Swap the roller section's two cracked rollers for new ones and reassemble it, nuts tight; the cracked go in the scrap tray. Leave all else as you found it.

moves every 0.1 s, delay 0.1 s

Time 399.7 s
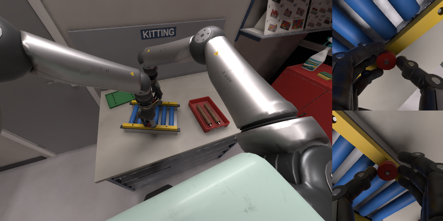C550 R477630386500600500570500572030t500475645i523522646m500523647r477523647e529529337 L474629337500600499562499422029t500522645i523487644m500476648r477487645e434511288 E478549

R500499499500521500500t500508497i500496499m500494498r500495499 L499497498t500501500i500497500m500498500r500497500
R500499499500534500500t500522491i500491496m500487495r500490496 L499497498t500505500i500492501m500495500r500492501
R500499498500547500500t500532484i500486494m500482493r500486494 L499497499t500508499i500489501m500495499r500489501
R501499498500554500500t500529486i500489496 L499491499t500508500i500490502m500497499r500489502
R502499498500556500500t500526488i500493498m500478493 L500483498t500504500i500493501m500500499
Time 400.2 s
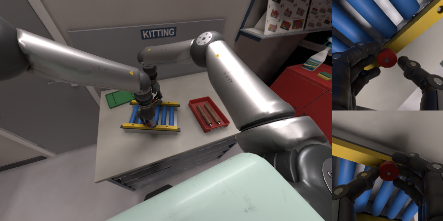C550 R477630386500600500593500536026t500479644i523515644m500523647r477515645e530532338 L474628337500600500562499421035t500525645i523482645m500473648r477482645e434510288 E478549

R504498498500557500500t500522490i500498500r500498500 L501475493500496500500i500496501
R504498497500557500500t500519492i500500501m500477493r500500501e497509501 L501469486500490500500r500498500
R503498497499557500500t500517493i500502501m500480494r500502502e495502499 L500464475500481501500
R502499496499557500500t500515494i500504502m500484496r500503502e495502499 L499462464500472500500i500499500
R502499495500557500500t500513495i500504502m500485496r500504502e497504500 L498466463500472500500
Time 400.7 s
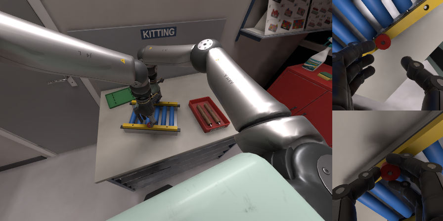C550 R477630386500600500577500437025t500482644i523507642m500524647r477506642e531537339 L474617333500600500570499429041t500530645i523473646m500471647r477473647e430501281 E478549

R501499495500556499500t500511496i500504502r500504502e498505500 L498475470500478500500
R501499496500556500500t500511496i500504501r500504501e495501499 L499485482499486500500
R500499496500556500500t500511497m500487497r500503501e498504500 L499494493
R500499496500555500500t500510497e497504500
R500499497500556500500t500511496e496500499
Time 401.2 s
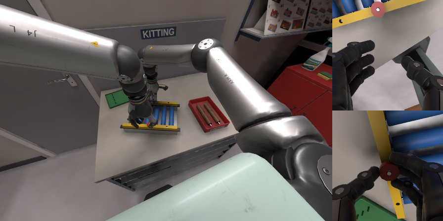C550 R477629387500600500470500405026t500479645i523513644m500523647r477512644e531537340 L473603320501600500592500461041t500530645i523472646m500471647r477472646e421495275 E478549

R499499497500556500500r500501500e496500499
R498499497500557500500e496502499 L499499498
R498499498500555500500t500510496e495502499
R498500498500556500500e496501499
R498500499500557500500t500511496
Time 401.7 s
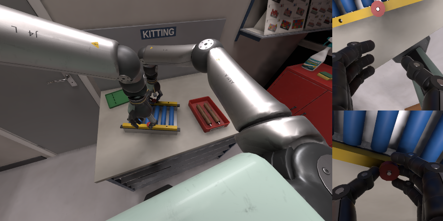C550 R477629387500600500402500479027t500479645i523513644m500523647r477513645e531537340 L473603320500600500592499461041t500530645i523472646m500471647r477472646e421495275 E478549

R498499499500557500500t500512496m500487496e498505500
R499500499501556500500t500514495i500499500m500486496r500499500e496499499
R499499499501556500500e496500499
R498499498500556501500i500498500r500498499e497504500
R497499498500556501500i500499500r500499500
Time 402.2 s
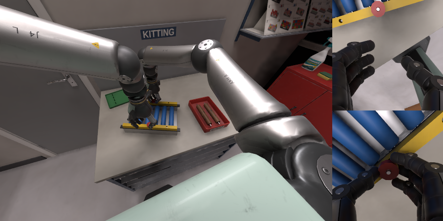C550 R477630387500600500435500576024t500480644i523513644m500522647r477512645e531537340 L473603320500600500592499461041t500530645i523472646m500471647r477472646e421495275 E478549

R498498499500540500500t500512496
R498499500500517500500t500511496
R499499500501504500500i500501500m500489497r500501500
Rt500510497
Rm500488497
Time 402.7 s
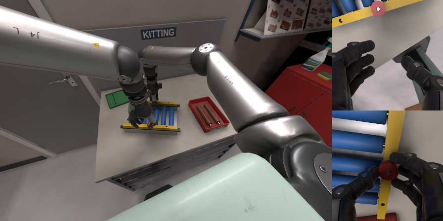C550 R477630386500600500486500599025t500479645i523512644m500522647r477512645e532540340 L473604320500600500592499461041t500530645i523472646m500471647r477472646e421495276 E478549

Rt500509497m500489497
Rt500504499m500495499
R498498500t500500499m500501500
R498497499t500499500
R498496499i500501500m500501500r500501500
Rt500500499i500502500m500501500r500502500
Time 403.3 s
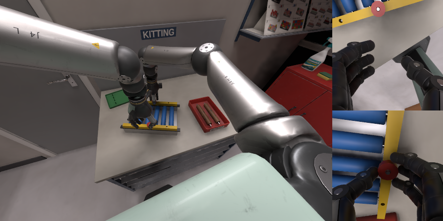C550 R477630386500600500486500599029t500477645i523513644m500524648r477512645e532540340 L473604320500600500592499461041t500530645i523472646m500471647r477472646e421495275 E478549

R499496499t500499500i500503500m500502500r500503500
Rt500496500i500508501m500505500r500508501e495495498
R500496498t500493499i500511501m500506499r500512501
R501490498t500492499i500511501m500503499r500511501
R501482498t500496499i500508501r500508501e496487497
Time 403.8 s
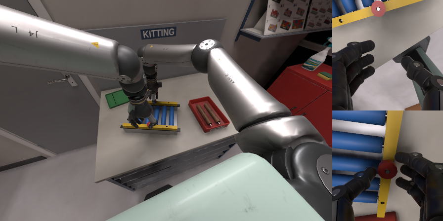C550 R477628386500600500486500599039t500472645i523521645m500528647r477521645e532537340 L473603320500600500592499461041t500530645i523472646m500471647r477472646e421495275 E478549

R505475501500496500500t500499500e498481496
R511469504500490500500e501478496
R521466509500481500500t500501501i500501501r500502501e507474495
R531464514500473500500
R532467514500473500500
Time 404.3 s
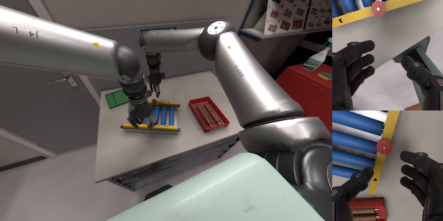C550 R484613390500600500465499594041t500470645i523528646m500529647r477527647e535526338 L473603320501600500592499461041t500530645i523472646m500471647r477472646e421495275 E478549

R525474510500478500500t500501500
R515484505500486499500
R504494500500494499500
R499499498
hold
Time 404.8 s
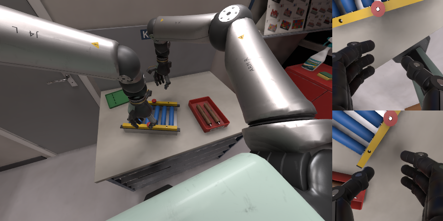C550 R492603394500600500440500580041t500470645i523528647m500529647r477528647e539518336 L473603320500600500592499461041t500530645i523472646m500471647r477472646e421495275 E478549

hold
hold
hold
hold
hold
hold
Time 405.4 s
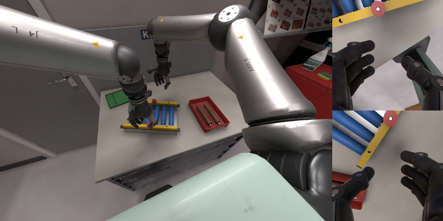C550 R493603394500600500440500580041t500470645i523528647m500529647r477528647e539518336 L473603320500600500592499461041t500530645i523472646m500471647r477472646e421495275 E478549

hold
hold
hold
hold
